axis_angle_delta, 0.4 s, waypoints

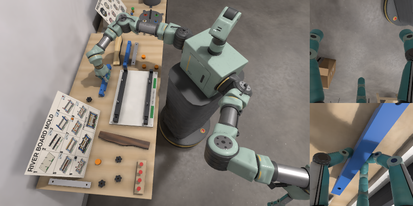R 524 -437 41, 0 0 -100, -77 63 0, 19, tips 0 -25 147, 8 11 142, -8 11 142. L 186 579 313, 0 0 -100, 0 -100 0, 142, tips 0 82 147, 71 -41 147, -71 -41 147. Base. Camera 564 320 1002, -22 -37 -90, -84 54 -1

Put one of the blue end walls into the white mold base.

right position: 0.0 0.1 4.8; rotation: -0.61 -0.65 0.45 0.1; gripper: 1.0; thumb: 0.0 0.5 -0.2; index: 0.5 -0.2 0.2; middle: -0.6 -0.3 0.2
left position: 0.0 0.1 0.0; rotation: -0.27 -0.96 -0.05 0.1
base: 0.0 0.0 0.1
